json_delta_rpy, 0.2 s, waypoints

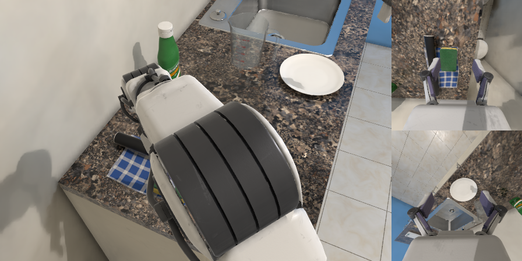R 680 -248 314, 0 0 -100, 0 100 0, 96. L 573 321 150, -12 -13 -98, -72 70 0, 70. Camera 194 397 738, 61 -19 -77, -33 -94 -3

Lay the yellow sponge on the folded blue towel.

{"done": true}
